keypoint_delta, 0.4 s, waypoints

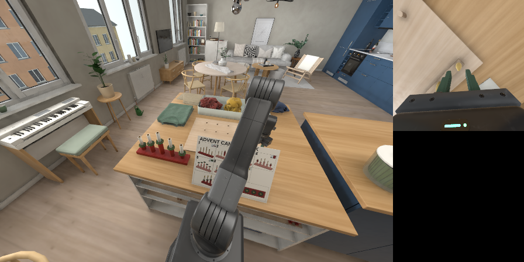R 414 667 606, 0 100 0, 58 0 -82, 34. Base. Head 15 40. Camera 755, 0 65 76, 100 0 0

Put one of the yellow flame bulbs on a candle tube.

R499550499503499497498499504 B500500500 E499500
